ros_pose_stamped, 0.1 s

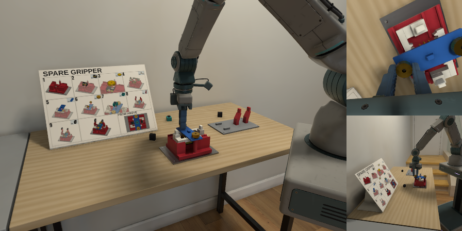R 531 -43 90, 1 0 -100, -57 82 -1, 25. Base. Camera 172 670 415, 46 -82 -34, -87 -49 1
pose: {position: {x: 0.5307, y: -0.0430, z: 0.0900}, orientation: {x: -0.300, y: 0.954, z: -0.002, w: 0.004}}
gripper: {position: 0.0249}
base: {forward: 0.0000, left: 0.0000, turn_left: 0.000}

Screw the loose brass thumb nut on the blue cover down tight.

pose: {position: {x: 0.5314, y: -0.0429, z: 0.0890}, orientation: {x: -0.234, y: 0.972, z: -0.001, w: 0.001}}
gripper: {position: 0.0000}
base: {forward: -0.0001, left: 0.0000, turn_left: -0.001}
